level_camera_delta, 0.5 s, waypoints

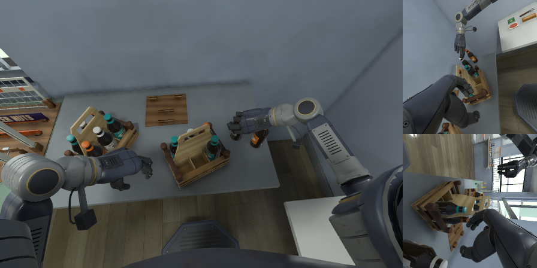R 140 608 396, -31 72 62, -90 -1 -45, 45, tips 15 17 125, 23 76 126, 7 77 126, -10 40 66, -22 39 60. L -176 522 158, 0 100 0, -79 0 -61, 42, tips 15 -18 124, 24 -75 125, 6 -75 125, -10 -41 66, -21 -40 60. Base. Head -6 60. Camera 855, 0 87 50, 100 0 0

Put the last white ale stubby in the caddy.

R528514570502520500501t500500500i500500500m500500500l500500499 L500500501500500500501t500500500i500500500m500500500r500500499l500500500 B500500500 E500500
